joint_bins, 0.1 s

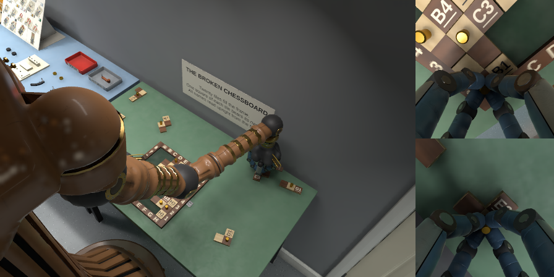R joints -10 30 25 65 -12 -93 -120, 748 -297 28, 0 0 -100, -31 95 0, 7, tips 0 -12 178, 14 0 178, 0 15 179, -13 0 178. L joints -9 -25 -13 126 -6 -101 109, 320 110 34, 0 0 -100, -1 -100 0, 7, tips 0 14 179, 14 1 178, 0 -13 179, -13 1 178. Torso joints 521. Base. Camera -51 -607 1202, 51 39 -77, 63 -77 3

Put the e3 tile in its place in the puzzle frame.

128 128 128 131 128 126 128 0 128 128 128 128 128 128 128 128 128 128 128 128 128 128 128 128 128 128 128 0 127 133 130 135 128 132 127 122 131 122 128 131 128 128 128 128
